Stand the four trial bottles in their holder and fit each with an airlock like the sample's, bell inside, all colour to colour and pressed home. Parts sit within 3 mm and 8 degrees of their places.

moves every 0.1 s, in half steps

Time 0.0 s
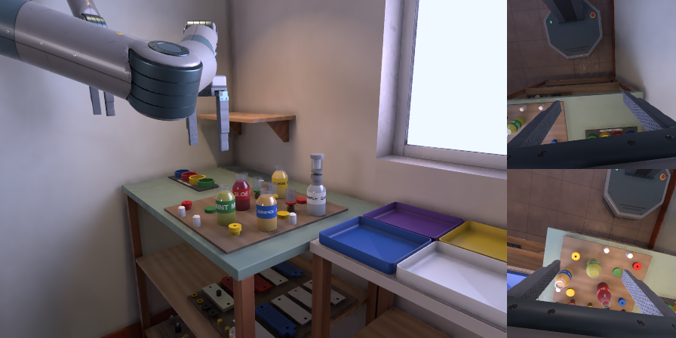C513 R468535457500600500434500575128e464495377 L374516521500600500434500575128e329381547

R497498499 L496498500
B501498499
B504491496
B509483493
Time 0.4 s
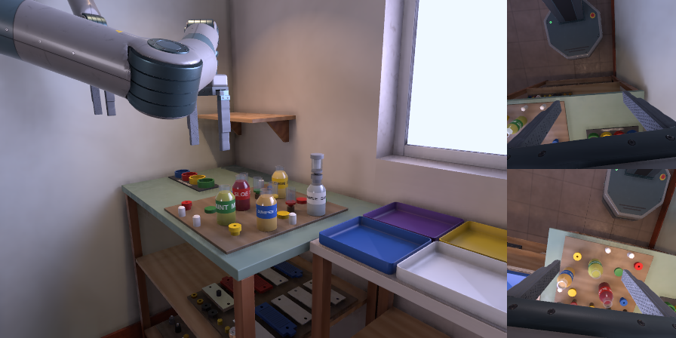C513 R469534455500600500435500576128e465495375 L376515520500600500435500576128e331381547

L504500495 B513474489
B516466485
R504502495 L506500494 B520458483
B523452480
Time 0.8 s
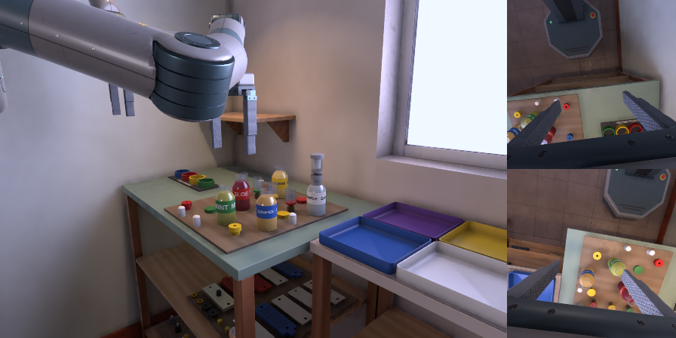C513 R487535440500600500438500579128e477495363 L397516509500600500438500579128e350381540

B525447478
B526443476
B528440475
B529439474
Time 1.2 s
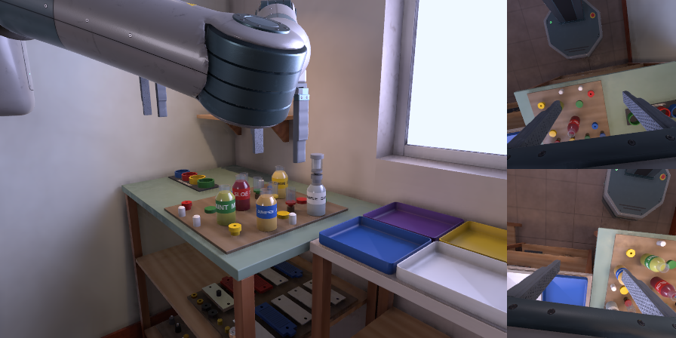C513 R513535416500600500444500583128e497495340 L428516491500600500444500583128e383381525

B529438473
B528439473
B528441475
B526445477
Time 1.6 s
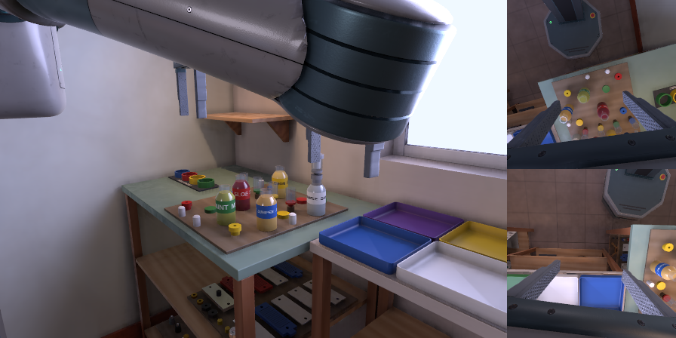C513 R538535387500600500451500587128e516495313 L460516469500600500451500587128e417381507

B524449479
B521455481
B519462483
B515470486
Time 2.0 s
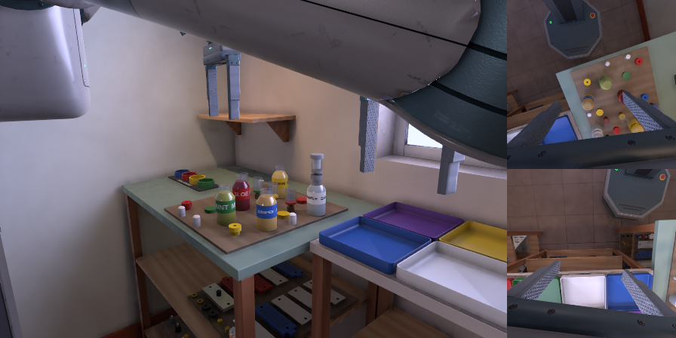C513 R555535366500600500456500590128e529495292 L481516453500600500456500590128e441381492

B511477490
B507486494
B503494498
hold
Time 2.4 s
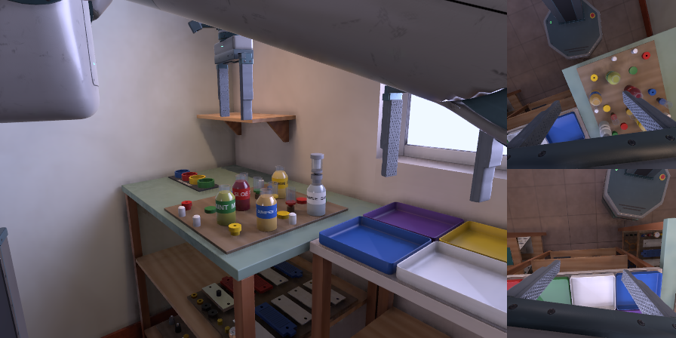C513 R559535361500600500457500590128e533495285 L486516448500600500457500590128e450381486

hold
hold
hold
hold
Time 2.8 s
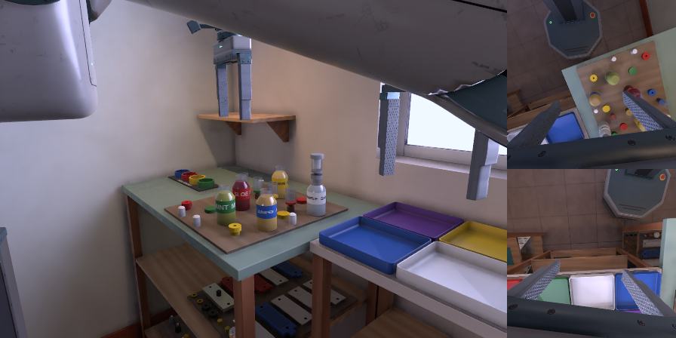C513 R559535361500600500457500590128e533495285 L486516448500600500457500590128e450381486

hold
hold
hold
L514524513500500500485e523538529
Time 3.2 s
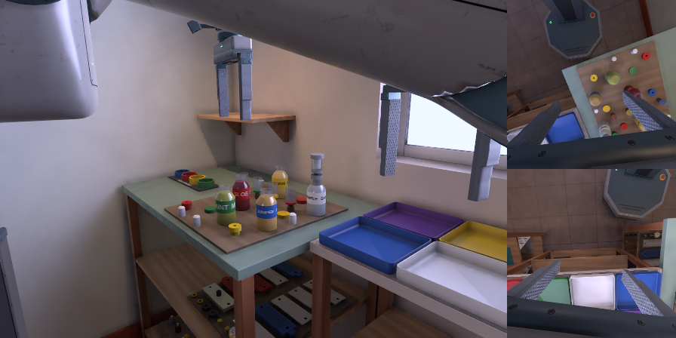C513 R559535361500600500457500590128e533495285 L486516448500600500457500590125e450381486

L533552523500500500461e541576555
L550582534e557616583
L558598539499500498475e555642597
L563608541e551662597
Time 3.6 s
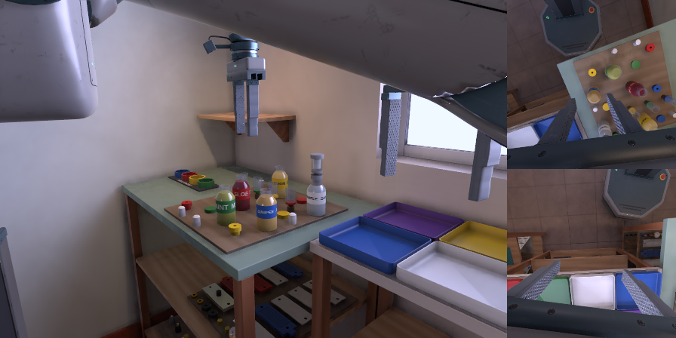C513 R559535361500600500457500590128e533495285 L494528453499600500457500590063e457396497

L561614537501500497491e545676591
L555622529e538686582
L545626523e530690568
L529618516e516676558
